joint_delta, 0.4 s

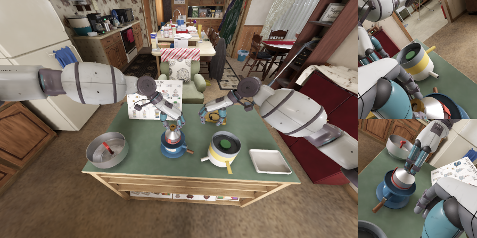R joints 71 52 -48 108 88 -72 -31, 649 -176 980, 0 0 -100, 26 97 0, 56, tips 21 20 153, 30 96 155, 6 96 154. L joints 118 42 -110 107 119 -46 -52, 612 36 974, 0 0 -100, 17 99 0, 25, tips 22 -35 153, 30 -80 154, 5 -82 154. Torso joints 489. Base. Head 0 45. Camera 191 0 1457, 71 0 -71, 0 -100 0

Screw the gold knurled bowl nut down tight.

R500500500499500500499501m500500500 L492494510490511480468485t501467488i499518494m501514494 B500500500
